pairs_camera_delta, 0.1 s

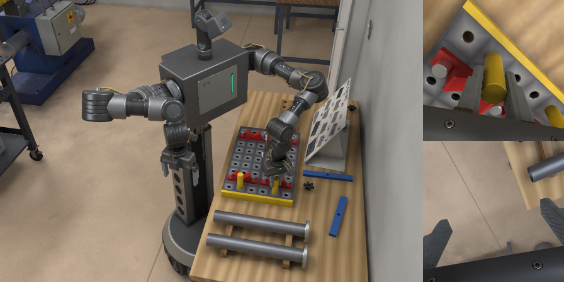R -112 132 1518, 3 77 64, 91 24 -33, 110. L 274 180 1788, 3 77 64, -96 21 -20, 24. Base. Camera 2238, -3 -77 -64

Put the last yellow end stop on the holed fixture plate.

R: position x=+0 y=+0 z=+0 | L: position x=+0 y=+2 z=+3 rotation rx=-0.1 ry=+0.1 rz=+0.0 grip=-24 | base forward=+0 left=+0 turn_left=+0.0
